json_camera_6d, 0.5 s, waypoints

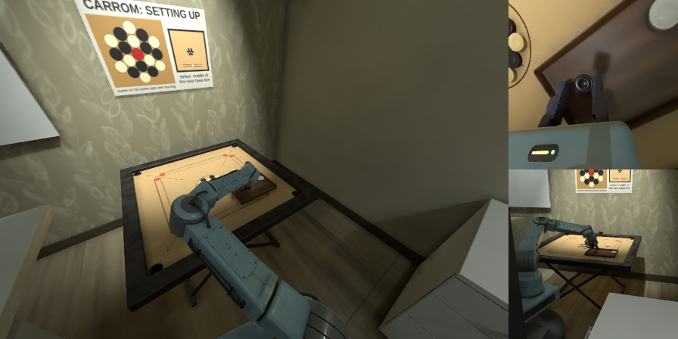R -49 84 924, -13 33 94, 98 -11 17, 37. Base. Camera 1128, 0 -83 -56
{"arm": {"position": [-0.049, 0.084, 0.924], "rotation": [-0.162, -0.937, 0.309, 0.979, -0.112, 0.173], "gripper": 0.037}, "base": [0.000, 0.000, 0.000]}

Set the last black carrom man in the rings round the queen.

{"arm": {"position": [-0.052, 0.098, 0.932], "rotation": [-0.167, -0.936, 0.311, 0.979, -0.119, 0.168], "gripper": 0.037}, "base": [0.000, 0.000, 0.000]}
